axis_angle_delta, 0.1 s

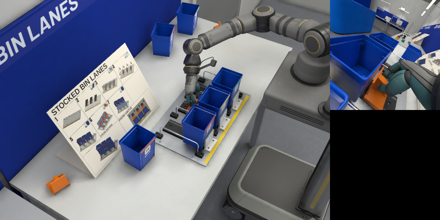R 402 270 75, -34 -1 -94, -5 100 0, 9, tips 13 27 104, 18 49 105, 3 48 105. Base. Camera -32 1212 1159, 35 -57 -74, -86 -52 -1

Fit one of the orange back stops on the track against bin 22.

position: -0.4 0.5 -0.6; rotation: -0.99 -0.04 -0.10 5.2; gripper: 0.0; thumb: 0.2 1.8 -0.7; index: -0.1 -1.1 -0.4; middle: 0.0 -0.6 -0.3
